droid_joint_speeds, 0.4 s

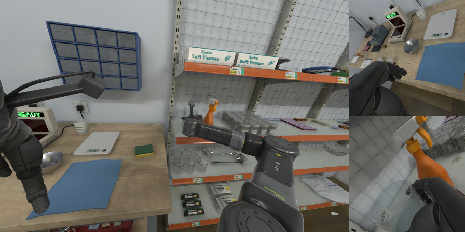R joints 91 101 -84 116 16 -85 167, 400 -682 170, 81 -50 -31, -52 -85 0, 81, tips 15 1 124, 21 96 125, 4 96 125, -13 94 122, -28 93 108. L joints 128 9 -74 104 -91 106 -86, 365 -57 254, 0 0 -100, -100 0 0, 96, tips 15 12 123, 21 -106 124, 4 -106 125, -13 -107 122, -28 -104 102. Torso joints 230. Camera 100 -79 454, 52 -76 -39, -80 -59 8

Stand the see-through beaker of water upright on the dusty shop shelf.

[-0.03, -0.01, -0.03, 0.00, -0.03, 0.01, 0.06, 0.32, 0.000, 0.000, 0.000, 0.000, 0.000, 0.000, 0.000, 0.000, 0.000, 0.000, 0.000, 0.000, 0.000, 0.000, 0.000, 0.00, 0.00, 0.00, 0.00, 0.00, 0.00, 0.00, 0.00, 0.000, 0.000, 0.000, 0.000, 0.000, 0.000, 0.000, 0.000, 0.000, 0.000, 0.000, 0.000, 0.000, 0.000, 0.000, 0.000]
